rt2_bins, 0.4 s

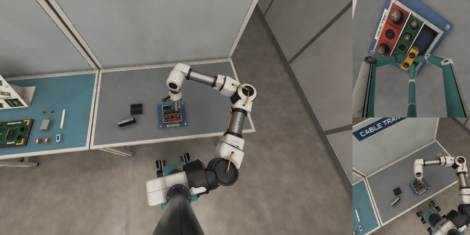R 509 -109 77, -2 1 -100, 99 -13 -2, 18, tips 0 -20 199, 10 9 198, -10 9 198. Base. Camera 95 -20 945, 35 -8 -93, -23 -97 0

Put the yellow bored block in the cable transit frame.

0 127 128 131 128 128 128 225 128 120 129 130 133 129 126 132 129 128 128 128
